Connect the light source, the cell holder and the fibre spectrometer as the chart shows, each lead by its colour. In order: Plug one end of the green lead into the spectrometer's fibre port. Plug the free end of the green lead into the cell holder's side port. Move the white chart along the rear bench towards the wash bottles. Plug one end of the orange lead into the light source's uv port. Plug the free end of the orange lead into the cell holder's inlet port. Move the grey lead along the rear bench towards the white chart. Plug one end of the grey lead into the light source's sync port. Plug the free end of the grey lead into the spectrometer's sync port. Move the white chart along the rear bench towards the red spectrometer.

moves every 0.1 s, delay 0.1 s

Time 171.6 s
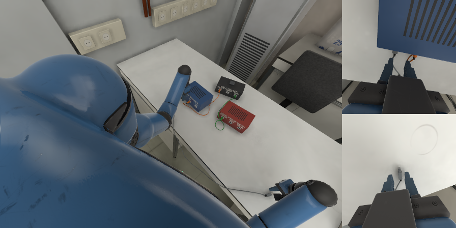C558 R630689248500600500529500404031e563651210 L518681391500600501565501424031e486639317 E542558

L488498450504496498500
R499499499 L487501444505496497500
L488501441505496496500
L488502438504496497500
L486503436502496498500
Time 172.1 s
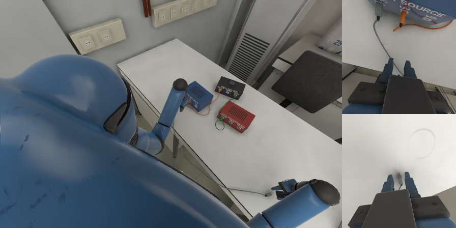C558 R631690249500600500526500403031e564651211 L513679363505599510570504429031e475652287 E542558

L487503440500496499500
L488504446499497499500
L490503460498498499500
L493501474498498500500
L497500488
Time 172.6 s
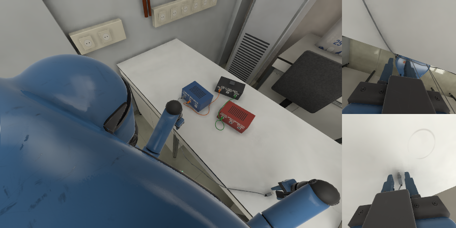C557 R631690249500600500526500403031e564651211 L506681335507599511574502433031e463652266 E542558

hold
L500501500
hold
hold
hold
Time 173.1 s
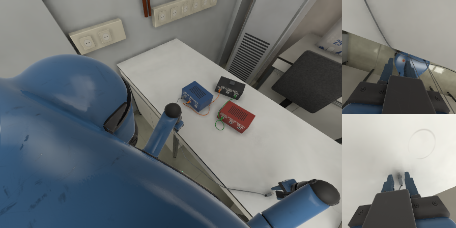C558 R631690249500600500526500403031e563651210 L506681333506599510574502433031e462652265 E542558

hold
L499500499
hold
R499499500
R499499500
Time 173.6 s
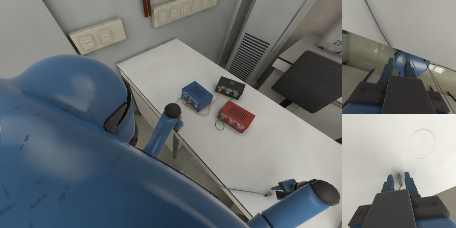C558 R631690249500600500526500403031e564651211 L505681333506599510574502433031e462652265 E542558

hold
R500506501
R501516502500498501500
R501521503
R501518502
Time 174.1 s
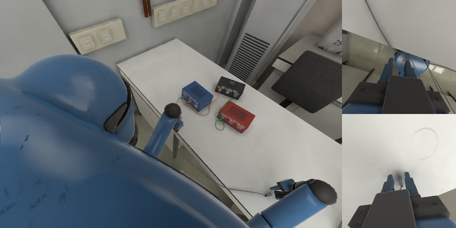C558 R631695249499600500528500404031e564651211 L505681333506599510574502433031e462652265 E542558

R500511501
R499504500
R499501500500500499469
hold
hold
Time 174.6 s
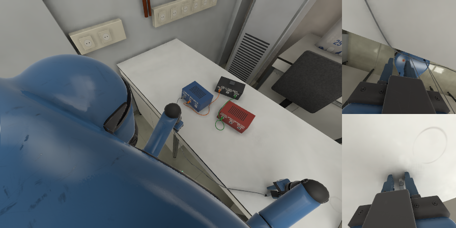C558 R632698250500600500528500404031e563651210 L505681333506599510574502433031e462652265 E542558

hold
R500502499500500500500
hold
hold
hold
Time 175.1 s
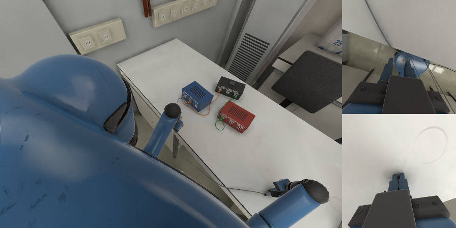C558 R632698250500600500528500404007e563651210 L506681333506599510574502433031e462652265 E542558

R500499500 L505499499499500499500
R500495500 L514499496498500497500
R499487504502499501500 L528499490497501494500
R496479510504497502500 L543498483494502491500
R490476520509493503500 L553497478490502489500
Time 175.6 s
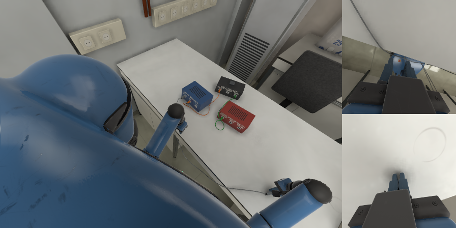C558 R631693252499600503530503405007e564651211 L517680329515599504573492432031e463653268 E542558

R482479534514489505500 L559497475487502489500
R476484544518486508500 L562496475486502490500
R472489551520485510500 L563494475485501491500
R470493554521484512500 L562493476485501490500
R470495556521483514500 L560492477486501489500
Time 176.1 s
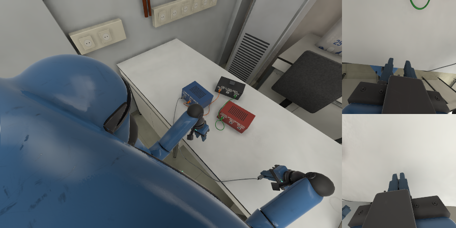C558 R617685276479592532549538422007e565651213 L551678315531593479567463436031e475653280 E542558

R470494554520484515500 L560492478487501489500
R470493550518485514500 L560493478487500488500
R475494540514488512500 L559493478487500488500
R483495527509492509500 L557492479488500489500
R491497514505495505500 L548493482490500491500
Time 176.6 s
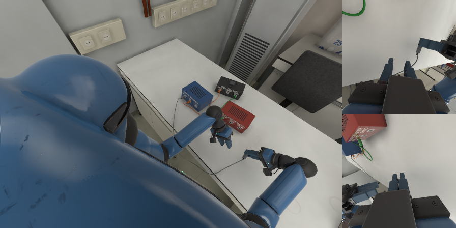C558 R603682300450573547553569450007e571648221 L583674302548577458557436448031e489650287 E542558

R497498505 L533495488493500493500
R499499500501500501500 L518497494496500496500
L507498498
hold
R500500500
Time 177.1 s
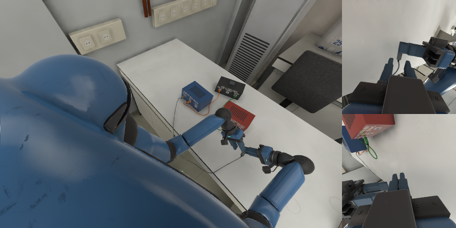C558 R602682301448570548552571453007e572647222 L593673299552571453553430452031e494648289 E542558

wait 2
R500500500
L500500500
hold
L500500501
hold
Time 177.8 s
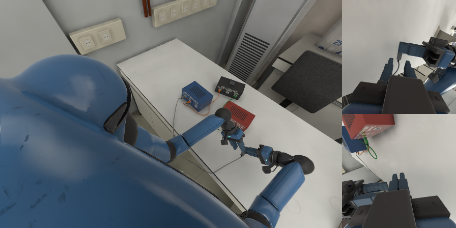C558 R603682301448570548552571453007e572647222 L593673299552571453553429452031e494648289 E542558

hold
L502502497
L503505494
L506510491
L509514489
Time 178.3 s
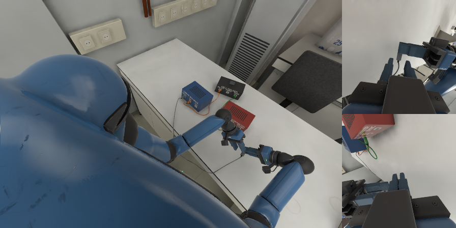C558 R603682301448570548552571453007e572647222 L594675298552571453553430452031e494648288 E542558

L511514487
L511513488
L508510491
L505506494
L502503497
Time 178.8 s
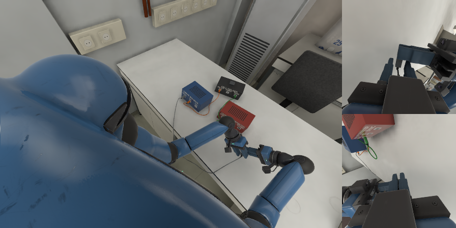C558 R602682301448570548552571453007e572647222 L599682292552571453553430452031e496648287 E542558

L500501499500500499469
hold
hold
hold
hold
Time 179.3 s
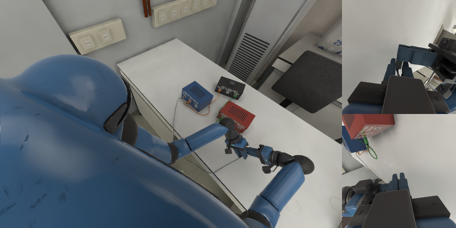C558 R603682301447571548552571453007e572647222 L599683292553571453552429452014e495648286 E542558

hold
R500500500500500500517
hold
L500499500
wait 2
R499500500
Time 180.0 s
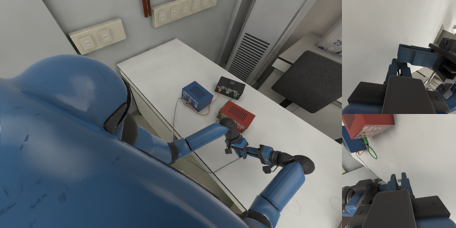C558 R603682301447571548552571453024e572647222 L599682292553570453552429452014e495648286 E542558

R500499500
R502496498
R506493495
R511488489499500499500
R514484483498500497504 L500500501501500501500
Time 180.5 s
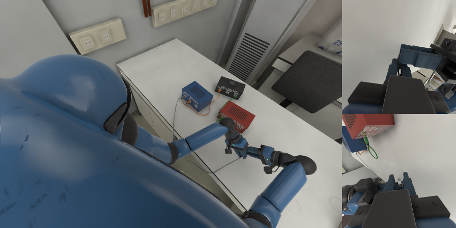C558 R604680299448571548552571453024e573647222 L599683292553570453552429452014e495648286 E542558

R511487473497500490500 L500501507503500503500
R505493463495500483503 L501503515506500507500
R498502453491501478500 L503506527511500512500
R493509446489502475500 L504507538516499517500
R490511442486503476500 L504506546519499521500
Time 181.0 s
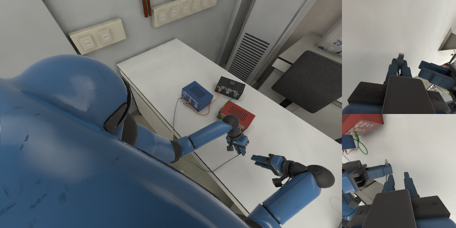C558 R608677280471587540569548445027e560652211 L600685301542583463561444444014e505643291 E542558

R490509441484503478504 L504505550520499523500
R491508444483503482500 L504506550519499522500
R492507450483503486500 L504507545518500520500
R494505464487502490500 L503506533514500515500
R496504478491501494500 L501504520509500509500
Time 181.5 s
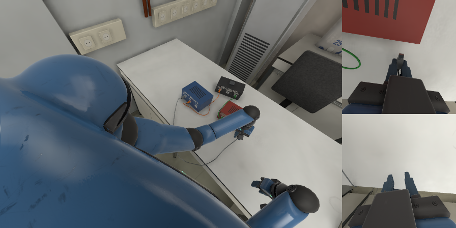C558 R603681251505599513575505434031e541653196 L602689326506600494574492434014e526627299 E542558

R498502489 L500502509505500504500
hold
hold
hold
hold
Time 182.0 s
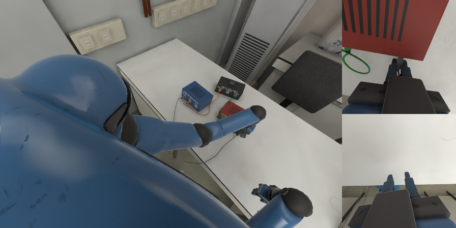C558 R602681247509599508574499433031e540652195 L603689330500600500575500434014e528625299 E542558

hold
R500501501
hold
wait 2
L499504501
L498507502
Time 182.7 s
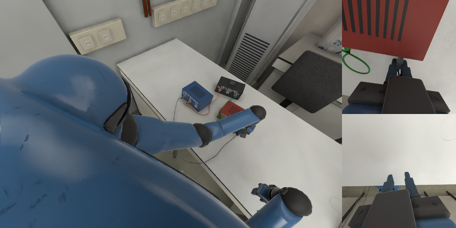C558 R602682247509599508574499433031e540652195 L603690330501600500575500434014e528625299 E542558

L499505502500501500500
hold
hold
hold
hold
L501501500500499500500
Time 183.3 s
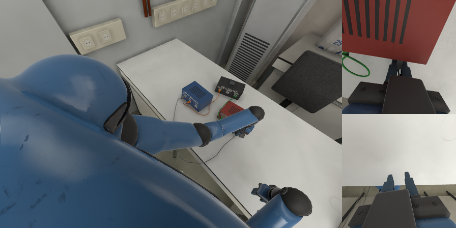C558 R602682247509599508574499433031e540652195 L602691330500600500574500433014e528625299 E542558

L502501501
L503500502
L503500503
L503501503
L503501504
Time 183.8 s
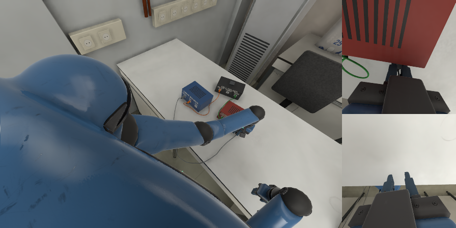C558 R602682247509599508574499433031e540652195 L604692331500600500575500434014e530622300 E542558

L503500504500500500500
L505500506
L505501507
L507501508
L501502501500500500500
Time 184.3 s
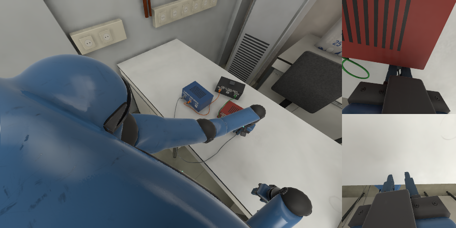C557 R603682247509599508574499433031e540652196 L606692334500600500575500434014e534619303 E542558

hold
hold
hold
hold
hold
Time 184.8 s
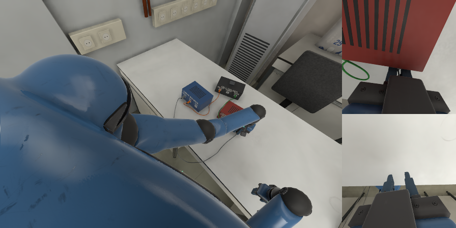C558 R602682247509599508574499433031e540652195 L605692333500600500575500434014e532621301 E542558

L498502499
hold
L498501499500500500500
L499501500
L500501501
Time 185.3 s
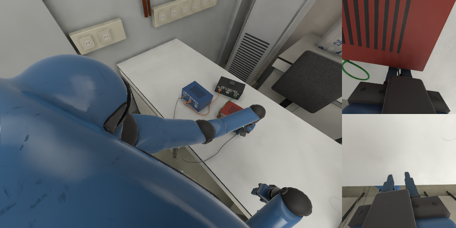C558 R602682247508599508574499433031e540652195 L604692333501600501575500433014e531621301 E542558

L502501503
L503500505
L504500506
L505500507
L506501507
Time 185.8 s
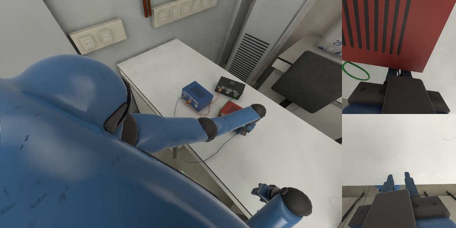C557 R602682247509599508574499433031e540652196 L606692334500600500575500433014e534618303 E542558

hold
hold
hold
L502501502
L500501501500500499517
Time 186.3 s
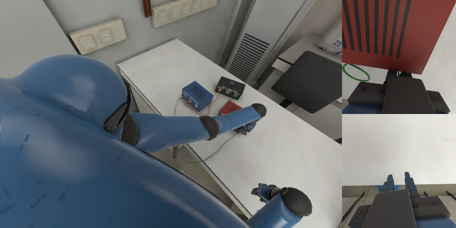C557 R602682247509599508574499433031e540652196 L606692334500600500575500433014e535617303 E542558

L500502501500500500500
hold
hold
L500500500
hold
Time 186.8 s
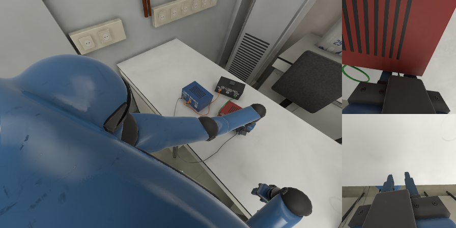C558 R602682247508599508574499433031e540652195 L606692334500600500575500433031e534617303 E542558

L499498499
L498495498
L497489497
L495477495
L490468492
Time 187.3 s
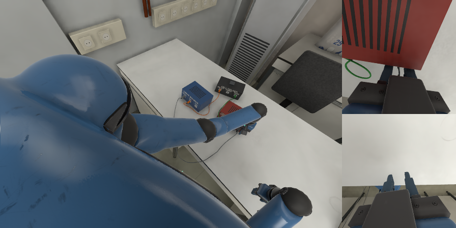C558 R602682247508599508574499433031e540652195 L604687333500600500575500433031e531621301 E542558

L483463490
L475465490501500499500
L463475491502500498500
L452487493502500498500
L444496494504500495500
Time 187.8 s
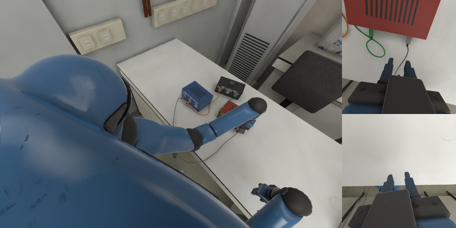C558 R602682247508599508574499433031e540652195 L588671328504600503575499433031e516636296 E542558

L441500494506500492500
L439502494506500492500
L439502494505500494500
L439502494504500496500
L440501495504500498500
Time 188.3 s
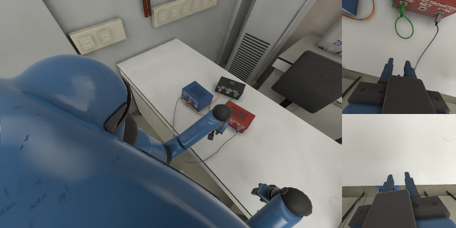C558 R602682247508599508574499433031e540652195 L555672325517598513574496433031e483651283 E542558

L441501495503500500500
L442501495502500501500
L444502496
L446502498500500502500
L458502499
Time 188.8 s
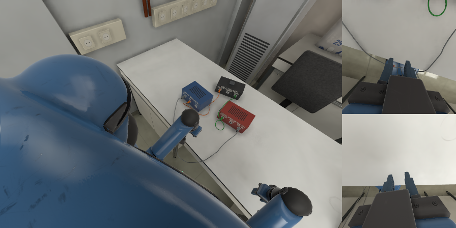C558 R602682247508599508574499433031e540652195 L524672323517597516574498433031e461653268 E542558

L473502500500500502500
L487501500
hold
hold
hold
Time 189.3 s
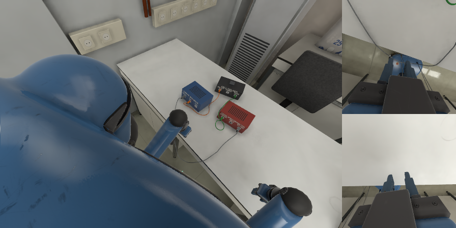C558 R602682247508599508574499433031e540652195 L516672322516598516574499433031e457652263 E542558

hold
B498496506
B495489518
B491481532
B488474544
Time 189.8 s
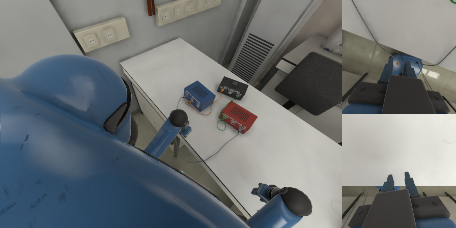C558 R602682246509599507574498433031e540652193 L517673322516598515574499433031e458652262 E542558

B486467554
B485462562
B484459568
B484458570
B484459569
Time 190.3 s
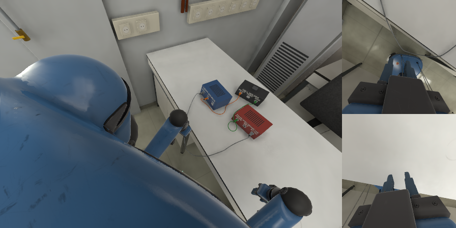C557 R602682247509599508574499433031e540652195 L517672323516598516574499433031e457652264 E542558

B484461565
B486465558
B488471549
B490478538
B493486525
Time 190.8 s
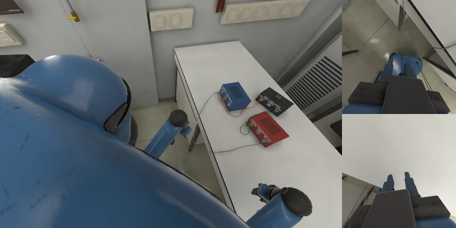C557 R602682247508599508574499433031e539653196 L516672323515598516574499433031e457652264 E542558

hold
hold
hold
hold
hold
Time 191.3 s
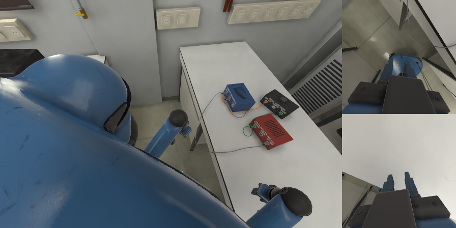C558 R602682246509599507574499433031e540652194 L517672322516598515574499433031e457652262 E542558

hold
hold
hold
hold
E499501
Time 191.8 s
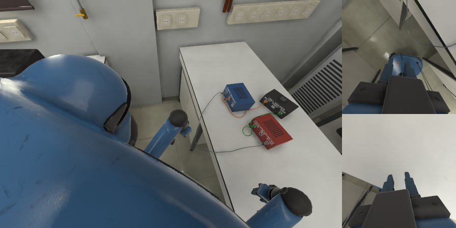C558 R602682247509599508574499433031e540652195 L517672322515598516574499433031e457652263 E542558

E488499
E465495
E435491
E404486
E377483
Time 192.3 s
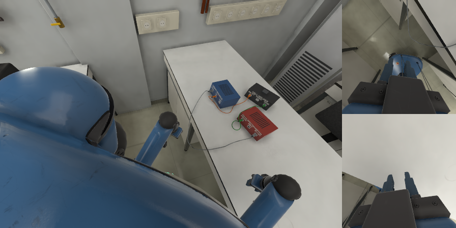C556 R595682270506599509588499452031e546653205 L494673323511598519588499452031e450652252 E528556

E358480
E346478
E345478
E352479
E368481
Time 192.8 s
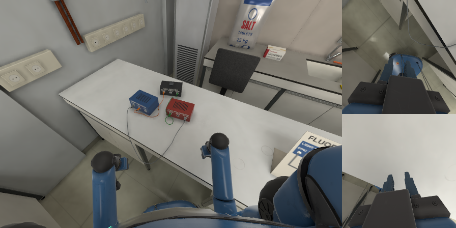C549 R535685325498599511595499531031e549656245 L427676288494598521595499530031e448655207 E482549

E392485
E423489
E456494
hold
hold
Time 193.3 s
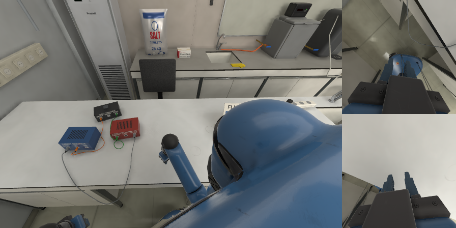C546 R493686330493599509575499566031e537657262 L408677254486598517575499566031e460656188 E458546

hold
hold
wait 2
R499497509501499500500
R497493520503498499505
R495489535506498498500
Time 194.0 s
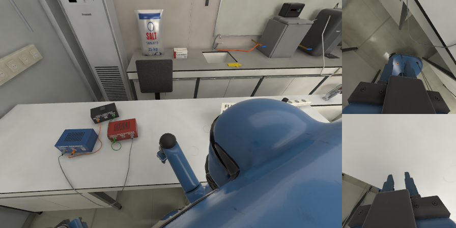C546 R492685334494599511573497568031e535658266 L408677253486598517575499567031e460657188 E458546

R494486548508497498503
R494482558509496497500
R496479562510496496500
R500475561510496495500
R505471560509496494500
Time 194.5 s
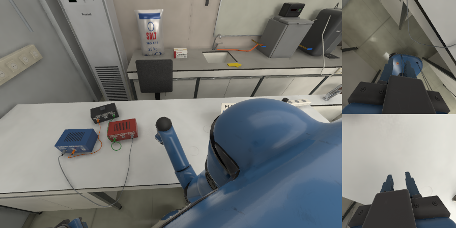C546 R490675365499596527568481571034e523656286 L408677253486598517575499567031e460656187 E458546

R511469560508496494500
R516468559508496493504
R521466556507496491500
R525465553506496490505
R530465549505497490500
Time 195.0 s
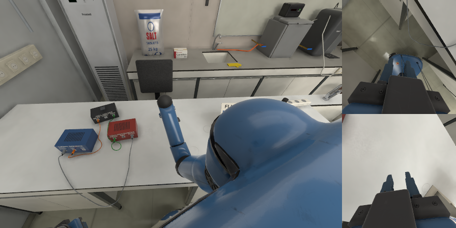C546 R499657396510591539558463572035e516647311 L408677253486598517575499567031e460656187 E458546

R534464545504497489506
R538464544503497488500
R541464542502497487500
R543465537500497486500
R546466532498497485503
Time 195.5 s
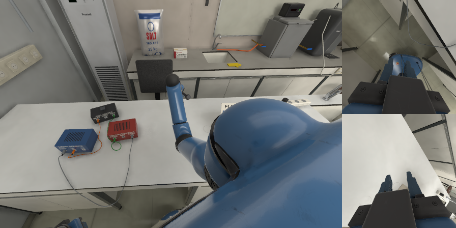C546 R520637420528586543543448574041e518634331 L408677253486598517575499567031e460656187 E458546

R550469529496497485500
R554473528494497485500
R558477522491497484500
R560479515489497484504
R563482507487497485500
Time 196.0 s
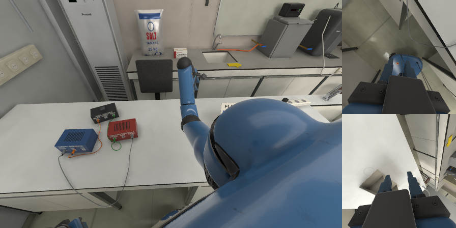C546 R550623433550580534523451584048e526618346 L408677253486598517575499567031e460656187 E458546

R565486501484497485500
R565491495481496486500
R564496491480496487504
R561500486479497489500
R555502482479498491500
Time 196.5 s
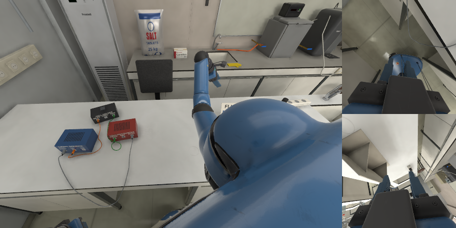C546 R586619430567574510508480598052e539608352 L408677253486598517575499567031e460656187 E458546

R548504480480498493500
R542507479481498494500
R538510479482498495500
R535513479482498497503
R533515478482498498500
